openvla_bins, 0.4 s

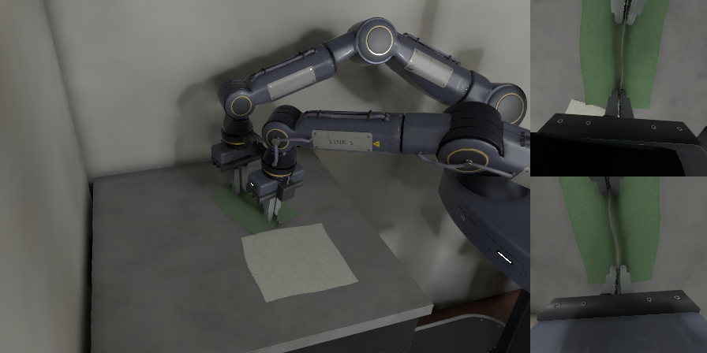R -62 26 1074, -1 84 54, -81 31 -50, 5. L 12 80 990, -10 75 65, 81 -31 49, 3. Camera 1506, 1 -84 -55

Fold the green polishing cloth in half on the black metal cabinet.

127 125 127 128 128 129 21 128 128 128 128 128 128 1
